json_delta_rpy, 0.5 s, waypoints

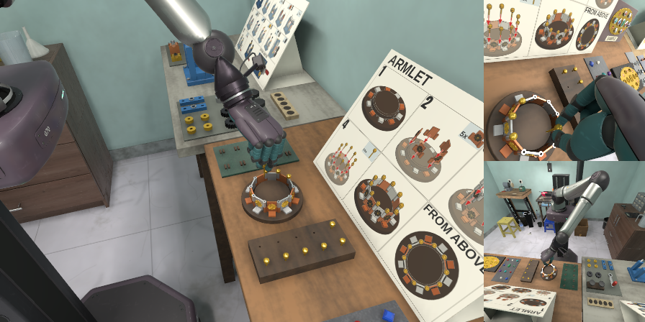R 495 -11 98, -8 -6 -99, 59 -81 0, 0, tips 15 36 124, 17 55 125, 7 45 63, -10 41 57, -21 41 51. Base. Camera 357 -486 525, 15 75 -64, 97 -24 -7

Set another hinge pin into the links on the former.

{"arm": {"position": {"x": -13.2, "y": 28.4, "z": -11.2}, "rotation": {"roll": 0.0, "pitch": 0.1, "yaw": 0.1}, "thumb": {"thumb_x": 3.0, "thumb_y": 12.0, "thumb_z": -4.0}, "index": {"index_x": 1.8, "index_y": -14.4, "index_z": -5.6}, "middle": {"middle_x": 0.0, "middle_y": 0.1, "middle_z": -0.4}, "ring": {"ring_x": 0.0, "ring_y": 2.0, "ring_z": -1.0}, "little": {"little_x": 0.6, "little_y": -0.7, "little_z": 0.4}}, "base": {"forward": 0.0, "left": -0.1, "turn_left": 0.0}}
